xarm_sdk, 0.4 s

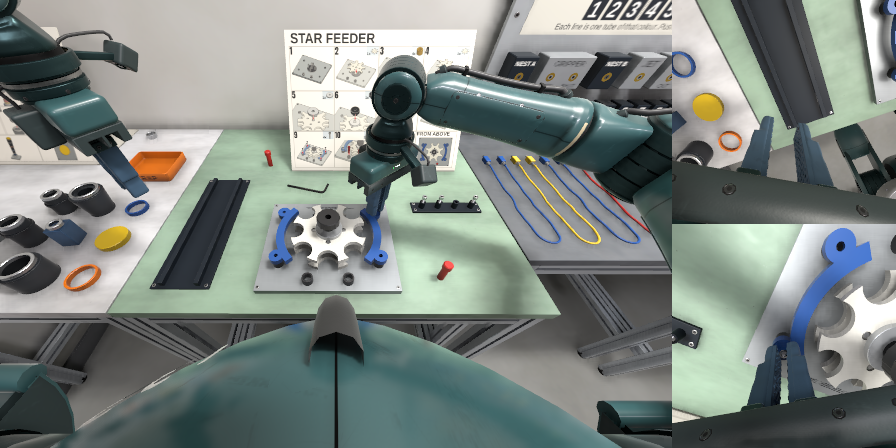R 434 -75 54, 1 2 -100, -63 78 1, 8. L 372 291 161, -1 -1 -100, -57 -82 1, 22. Base. Head 0 49. Camera 107 0 375, 66 0 -75, 0 -100 0
right.set_servo_cartesian([434.0, -75.0, 53.9, 179.6, 1.2, -140.9])
right.set_gripper_position(65)
left.set_servo_cartesian([372.5, 290.6, 160.7, 179.4, 0.2, -34.7])
left.set_gripper_position(174)
base.move(0.0, 0.0, 0.0)
head.move(0.0, 48.7)

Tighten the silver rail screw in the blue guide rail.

right.set_servo_cartesian([435.0, -76.0, 53.9, 178.9, 0.6, -189.9])
right.set_gripper_position(0)
left.set_servo_cartesian([372.6, 290.2, 160.8, 179.4, 0.2, -34.7])
head.move(-0.1, 48.6)
